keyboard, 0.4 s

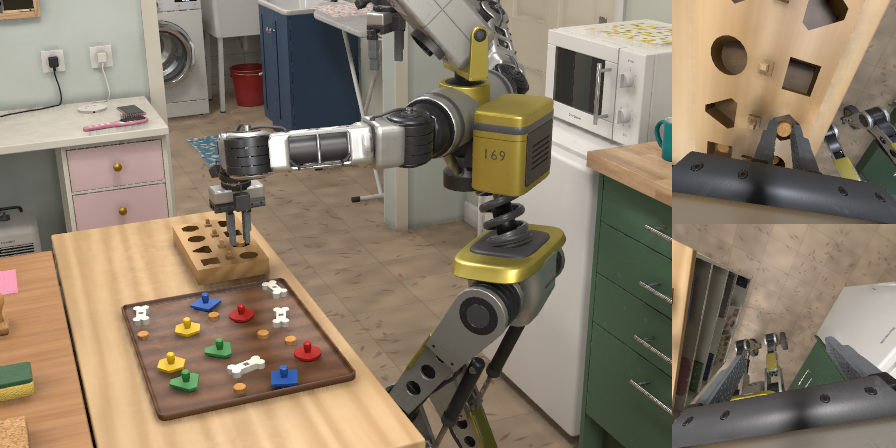R 111 454 2270, 0 100 0, 54 0 84, 110. L -230 751 1870, 0 100 0, 92 0 39, 20. Base. Camera 800, -1 36 93, 100 3 0

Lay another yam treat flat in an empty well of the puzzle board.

L> f1 z15
